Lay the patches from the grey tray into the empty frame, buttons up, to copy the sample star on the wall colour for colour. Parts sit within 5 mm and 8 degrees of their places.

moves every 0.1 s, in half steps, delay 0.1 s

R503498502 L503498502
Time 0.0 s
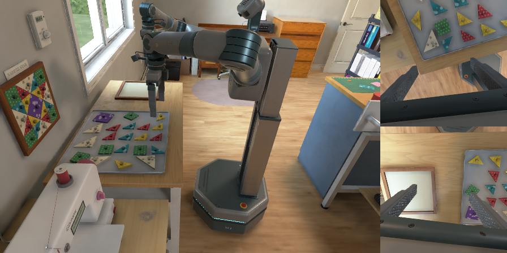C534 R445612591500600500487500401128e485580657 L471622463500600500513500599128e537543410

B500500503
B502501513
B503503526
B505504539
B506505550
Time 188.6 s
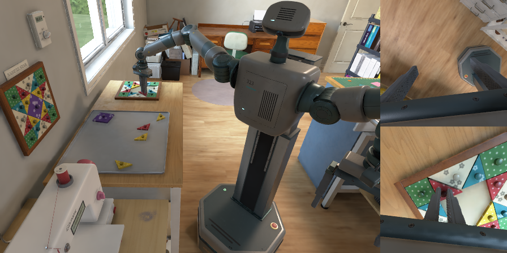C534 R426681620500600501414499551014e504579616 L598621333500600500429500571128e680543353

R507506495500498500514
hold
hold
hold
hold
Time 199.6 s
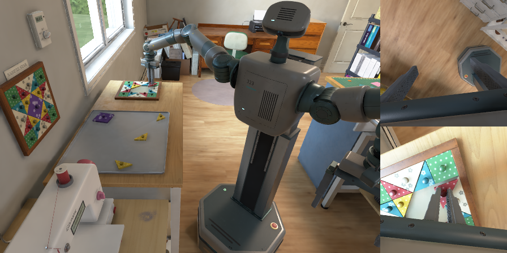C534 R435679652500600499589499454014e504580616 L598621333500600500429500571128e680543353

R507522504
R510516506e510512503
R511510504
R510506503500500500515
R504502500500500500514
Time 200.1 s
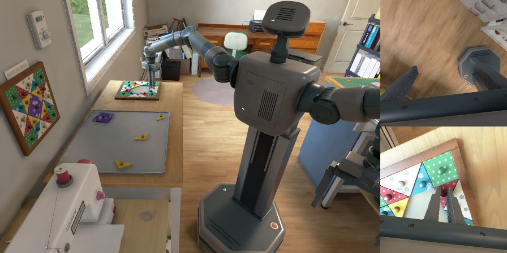C534 R436682652500600499589499454029e505582616 L598621333500600500429500571128e680543353

hold
hold
R502496501
R503488502
R503478499
R504466497
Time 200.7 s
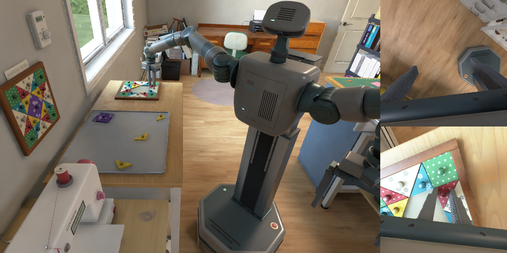C534 R436682653500600499589499454028e505582616 L598621333500600500429500571128e680543353

R502456492499498502500
R503452479500494500500
R501454457500490500500
R499462428500482500500
R499470403500476500500e527458501
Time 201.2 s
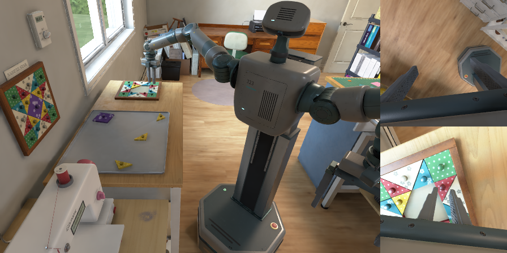C534 R436674649500600500590500457028e508575616 L598621333500600500429500571128e680543353

R499480378499470502500
R498488364499466502500
R499494353497464501500
R498498350498462499500e498474492
R499498349498462499500e490484492
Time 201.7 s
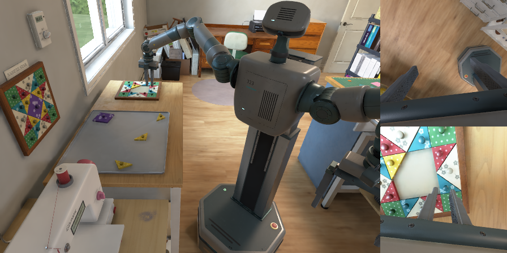C534 R435671624500600500597500478028e511567616 L598621333500600500429500571128e680543353

R498500348498462499500e483488490
R497498349498462499500e476492489
R498498350498462499500e467496486
R498498350498462499500e462504486
R498500350497462501500e454512484
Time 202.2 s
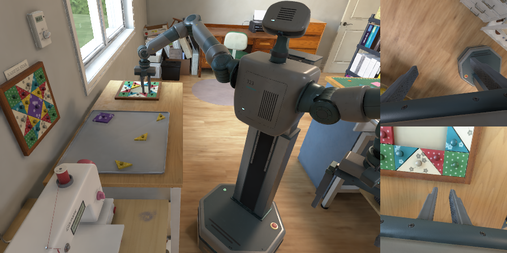C534 R434671593500600500600500504028e506565613 L598622333500600500429500571128e680543353

R497500352497462501500e448518483
R499500353498462499500e441522479
R499498353498462499500e434530475
R499498353500464500500e429540472
R499498353500464500500
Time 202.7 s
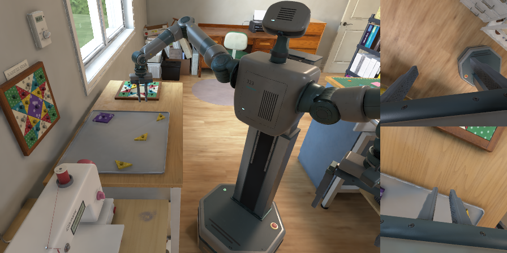C534 R434671564501600500595499530028e494570609 L598622333500600500429500571128e680543353

R497498352499462502500
R497500352497462501500
R497498352497462501500
R497498352498462499500
R497498352500462500500
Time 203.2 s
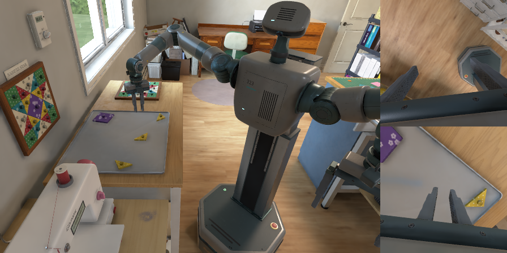C534 R433671534500600500584500554028e477582600 L598622333500600500429500571128e680543353

R496500354500462500500
R496500354500464500500
R495498353500464500500
R497498352498464499500
R497498352499462502500e422582377
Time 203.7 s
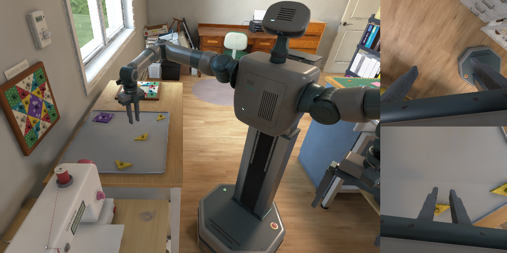C534 R432671504501600500568499574028e459601581 L598622333500600500429500571128e680543353

R497496352499462502500e427568368
R497498352499462502500e434560363
R496498351499462502500
R498502350499462502500
R499506353500462500500
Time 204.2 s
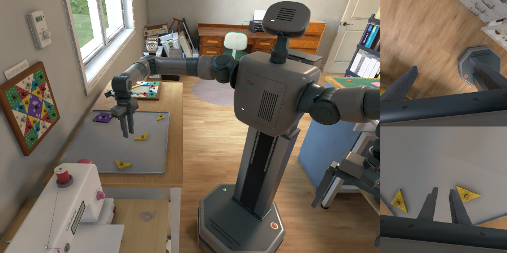C534 R431671474501600500546499589028e446613554 L598622333500600500429500571128e681543353

R500516360500464500500
R498522371500468500500
R498530392499474502500
R499530415499478502500
R500526443
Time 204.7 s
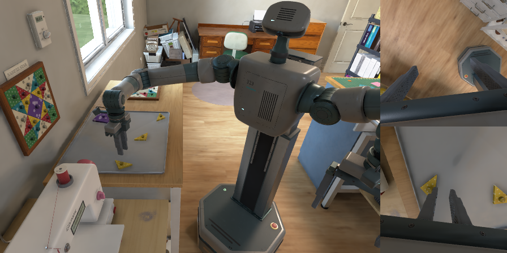C534 R430676448501600501524499597028e442620529 L598622333500600500429500571128e681543353

R500518463497490501500
R501510482
hold
hold
hold
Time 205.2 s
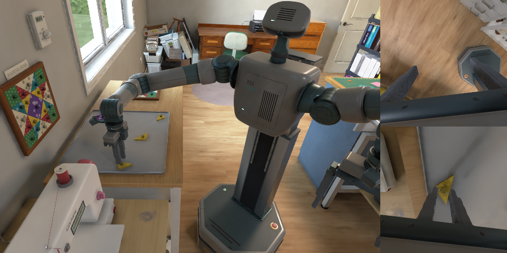C534 R430679441501600500519500598028e442622525 L599622333500600500429500571128e681543353

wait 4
R501498503
hold
hold
R499508502
R499518502
R499524502
R499522502
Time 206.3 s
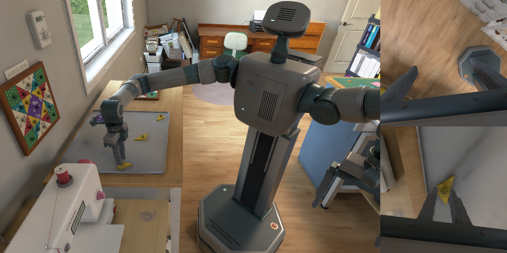C534 R430681441501600500519500598028e442623525 L599622333500600500429500571128e681543353

R500516500
hold
R502504501
hold
R501500503500500500479
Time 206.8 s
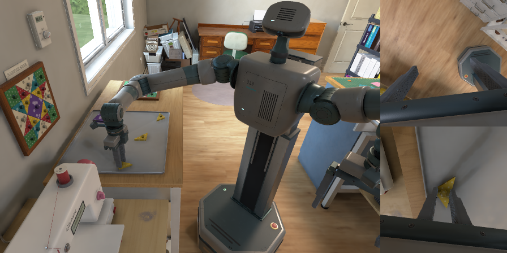C534 R430684441501600500519500598028e442624525 L599622333500600500429500571128e681543353

hold
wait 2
R502496501
R502488501
R501476503
R500462504
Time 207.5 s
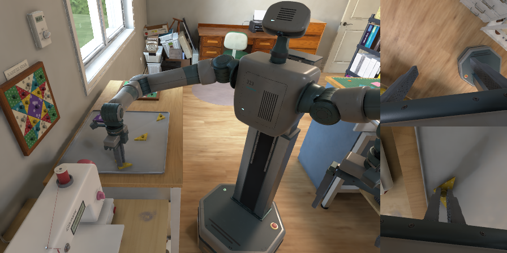C534 R430683441501600500519499598014e442624525 L598622333500600500429500571128e681543353

R499450511
R497446526
R495448545500502500500
R492458573500506500500
R489468599500508500500
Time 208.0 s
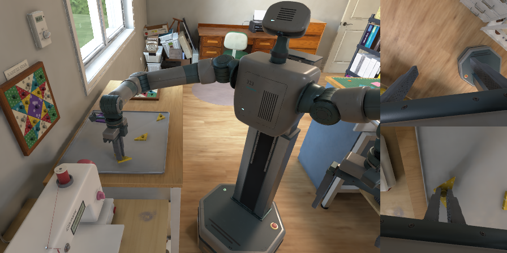C534 R429674446501600500519500598014e442619530 L599622333500600500429500571128e681543353

R485482622500510500500
R482490636500510500500
R481496645501510498500
R482498648501512498500
R483498651501512498500
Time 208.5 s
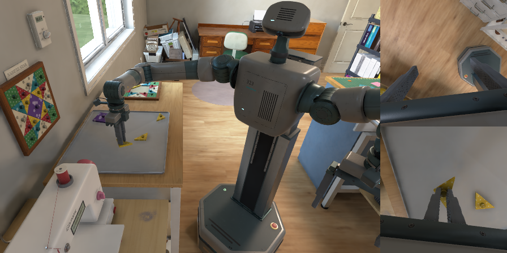C534 R426671470500600500526500597014e446613555 L598622333500600500429500571128e681543353

R484496649500512500500
R483496651500510500500
R483496651500510500500
R483496651500510500500
R483498651502512501500
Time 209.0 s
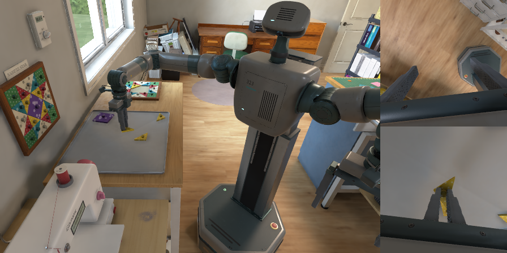C534 R422671500501600500533500594014e458601580 L598621333500600500429500571128e681543353

R483498651502512501500
R481498650502512501500
R481498650500512500500
R481498650500512500500e566440559
R480498651500510500500
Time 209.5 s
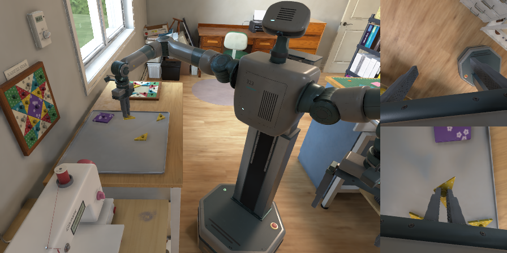C534 R418671530501600500541500591014e472587596 L598621333500600500429500571128e681543353

R481498650500510500500
R481498650502510501500
R481498650502512501500
R482496648502512501500
R484496649500512500500
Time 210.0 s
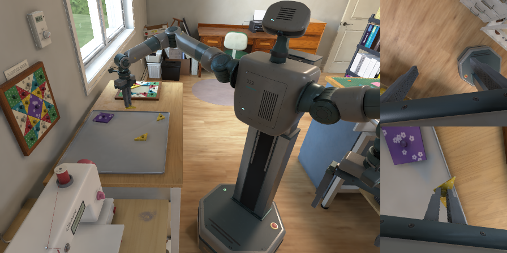C534 R413671560501600500547500588014e483578603 L598621333500600500429500571128e680543353

R484496649502512501500e531488519
R484496649502510501500
R482496648502510501500
R484498649502510501500
R483500651502512501500
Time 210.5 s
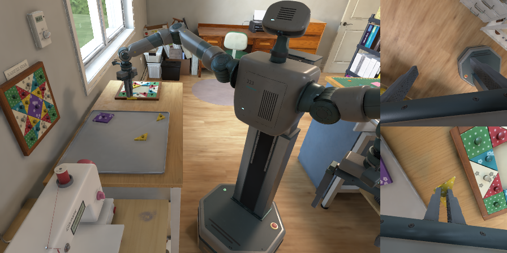C534 R409671590501600500554500584014e487576606 L598621333500600500429500571128e680543353

R484504649502512501500
R483508642502510501500
R484514628502510501500
R487518607502508501500
R491518586502506501500
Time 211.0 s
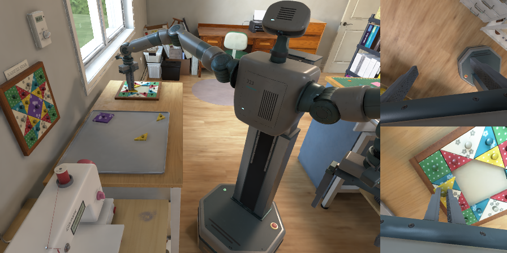C534 R405673618501600499560500580014e484581605 L598621333500600500429500571128e680543353

R494514561
R498510540502502501500
R500504521502502501500
hold
hold
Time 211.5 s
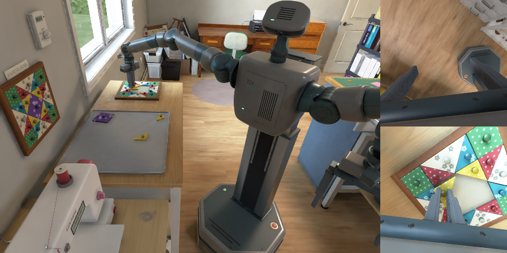C534 R404676628501600500562500578014e481584603 L598621333500600500429500571128e680543353

R502498501
hold
hold
R503508499
R503520499
R503528499
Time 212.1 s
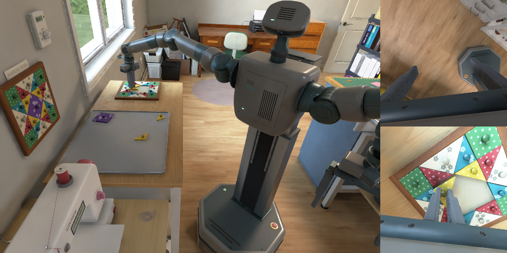C534 R404677629501600500562499578014e480585602 L598621333500600500429500571128e680543353

R500528500
R499522497
R497516494
R498510495
R499506497499500502514
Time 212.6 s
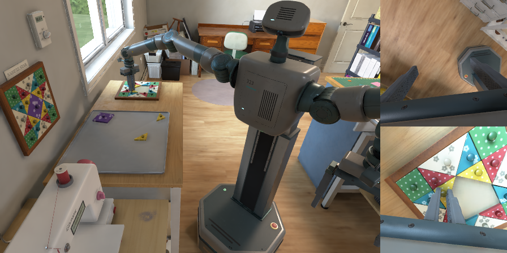C534 R403682628501600500562499578014e478587601 L598621333500600500429500571128e680543353

hold
hold
hold
Re505506503
R504488500
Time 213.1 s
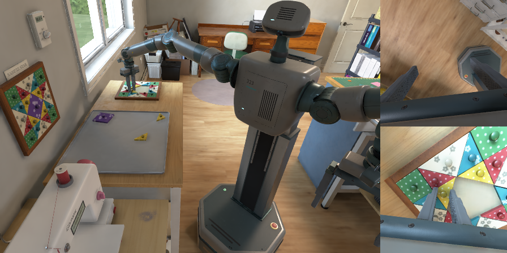C534 R403683628500600499562500578028e478587601 L598621333500600500429500571128e680543353

R504478500
R504464497
R505454491500498500500
R510452478500492500500
R517454461500486500500
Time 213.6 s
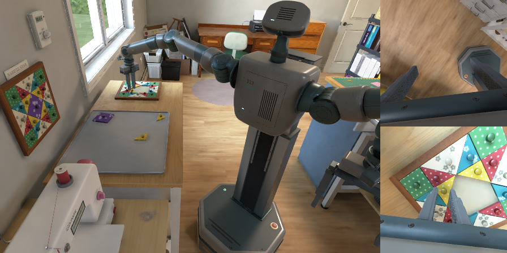C534 R403677627500600500562500579028e481585603 L598621333500600500429500571128e680543353

R523462433500478500500
R531470407500470500500
R537480383500462500500
R542488370500456500500e536470518
R545494360498454499500
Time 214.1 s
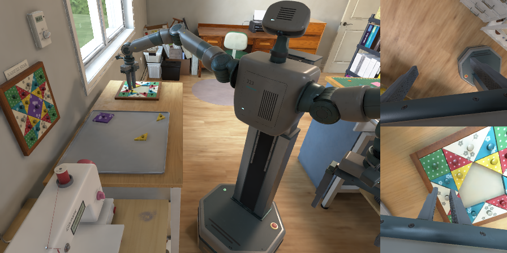C534 R409671609500600501544499590028e489576607 L598621333500600500429500571128e680543353

R547498357498454499500
R547498357498454499500
R549498358498452499500
R549498358498452499500e497500498
R547498357498452499500
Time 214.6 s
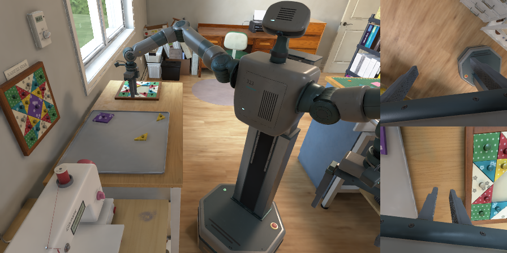C534 R418671580500600501512499599028e492573608 L598621333500600500429500571128e680543353

R547498357498454499500
R545498356498454499500
R548498355498454499500
R546498354498452499500
R547496357498452499500e448540471
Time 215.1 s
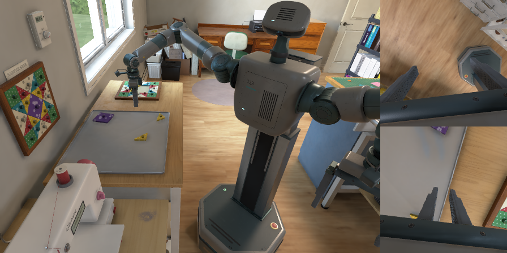C534 R427671551500600501480499598028e486576605 L598622333500600500429500571128e680543353

R547496357498452499500e442552468
R547496357498454499500
R545498358498454499500
R545502358498454499500
R545508360498454499500
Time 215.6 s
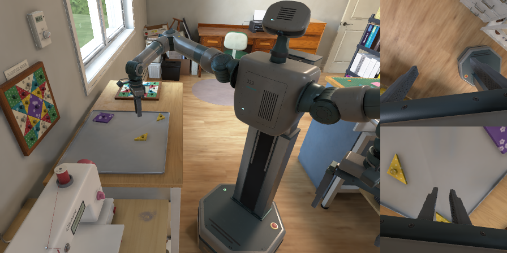C534 R436671523500600501449499586028e473587597 L598621333500600500429500571128e680543353

R544518367498456499500
R542524379500460500500
R535530400500466500500
R528530420500472500500
R519526444498480499500
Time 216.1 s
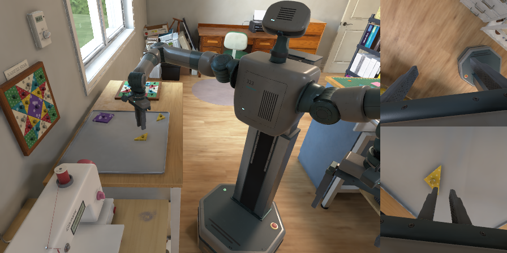C534 R444676499500600501428499569028e460600582 L598622333500600500429500571128e680543353

R513520464498488499500
R508510482
hold
R501500498499498502500
hold
